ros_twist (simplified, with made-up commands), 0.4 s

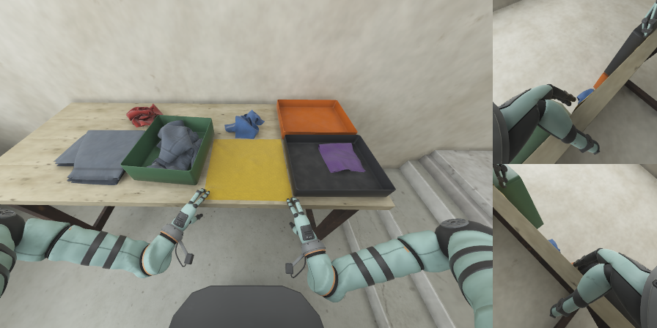R 400 -153 778, 76 13 -64, 63 11 77, 77, tips 13 -6 104, 17 82 106, 3 84 105. L 424 150 789, 69 -33 -64, -58 27 -76, 79, tips 13 6 104, 18 -85 106, 3 -86 105. Base. Head 0 40. Camera 167 0 1319, 64 0 -77, 0 -100 0

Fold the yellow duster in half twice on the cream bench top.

right_twist: {linear: {x: 0.041, y: 0.013, z: 0.032}, angular: {x: 0.00, y: 0.02, z: 0.00}}
right_gripper: {position: 0.078}
right_thumb: {thumb_x: 0.000, thumb_y: 0.000, thumb_z: 0.000}
right_index: {index_x: 0.000, index_y: 0.005, index_z: 0.000}
right_middle: {middle_x: 0.000, middle_y: 0.005, middle_z: 0.000}
left_twist: {linear: {x: 0.000, y: 0.000, z: 0.000}, angular: {x: 0.00, y: 0.00, z: 0.00}}
left_gripper: {position: 0.079}
left_thumb: {thumb_x: 0.000, thumb_y: 0.000, thumb_z: 0.000}
left_index: {index_x: 0.000, index_y: 0.000, index_z: 0.000}
left_middle: {middle_x: 0.000, middle_y: 0.000, middle_z: 0.000}
cmd_vel: {linear: {x: 0.000, y: 0.000}, angular: {z: 0.000}}
head: {pan: 0.00, tilt: 0.00}
